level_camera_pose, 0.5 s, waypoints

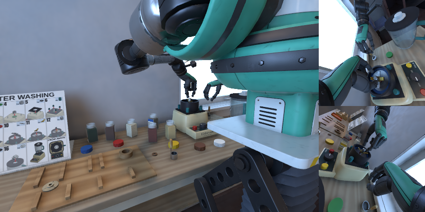R 305 193 942, -26 96 2, -96 -26 6, 10, tips 15 35 124, 21 59 125, 4 60 125, -12 60 122, -27 62 109. L 170 155 866, 0 100 0, -77 0 -64, 14, tips 15 -27 124, 15 -67 125, 6 -44 74, -10 -40 66, -21 -39 60. Base. Camera 343, -1 24 97, 100 3 0
R576548485474596502404474506010t500500500i500500500m500500500r500500500l500500500 L542539467500600500423500436014t500500500i500500500m500500500r500500500l500500500 B500500500

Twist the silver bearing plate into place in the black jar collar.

L541539467500600500475500403014t500499500
